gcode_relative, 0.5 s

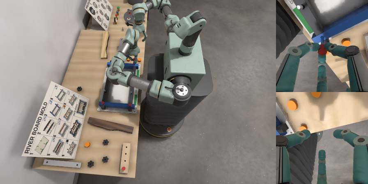R 293 -358 164, 0 0 -100, -72 -70 0, 56, tips 0 -36 146, 31 18 147, -31 18 146. L 318 -172 132, -1 -2 -100, 100 0 -1, 12, tips 0 14 145, 11 -7 145, -13 -7 146. Base. Camera 228 521 1002, 4 -43 -90, -100 -7 -1

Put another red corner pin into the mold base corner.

T1 G91 G1 X0.0 Y0.0 Z0.0 A0.0 B0.0 C0.0 S55.5
T2 G91 G1 X0.2 Y-1.3 Z-10.4 A0.0 B0.0 C0.0 S26.3
